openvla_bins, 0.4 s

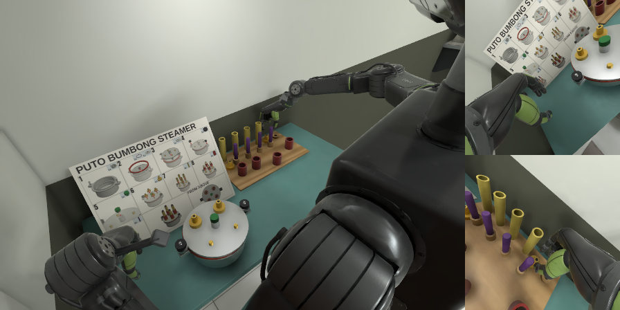R 159 -119 1059, -6 87 48, -83 -31 47, 15, tips 15 26 124, 15 68 126, 6 43 75, -10 40 66, -21 39 60. L -216 239 521, 5 78 62, 35 57 -75, 41, tips 15 -19 124, 23 -75 125, 6 -75 125, -10 -40 66, -22 -39 60. Base. Camera 1470, -6 -78 -62

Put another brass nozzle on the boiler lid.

128 140 138 128 128 128 39 128 128 128 128 128 128 128 128 128 128 128 128 128 128 128 128 128 128 128 128 128 108 128 128 128 128 128 128 128 128 128 128 128 128 128 128 128 128 128 128
